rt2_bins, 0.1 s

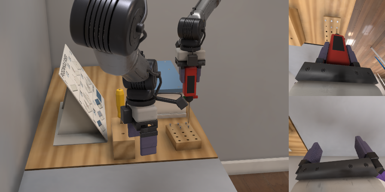R -20 -290 997, 0 0 -100, 72 -69 0, 94. L -95 195 1005, -1 1 -100, 83 56 0, 42. Base. Camera 439 -1121 1477, -45 82 -36, 88 47 -1

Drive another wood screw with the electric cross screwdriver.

0 128 128 128 128 128 128 0 128 128 126 128 128 128 168 128 128 128
